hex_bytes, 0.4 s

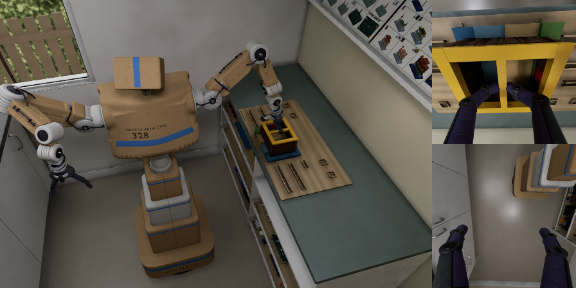R -611 1122 806, 0 100 0, 96 0 26, 126, tips 0 -74 146, 0 74 147. L 338 1262 1303, 23 97 5, -25 1 97, 7, tips 0 10 145, 0 -13 146. Base. Camera 1390, 0 72 69, 100 1 0

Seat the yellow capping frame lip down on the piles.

80080080080080080000080080080080080080080380081D7E97EF806FFF800800800800800800800800800
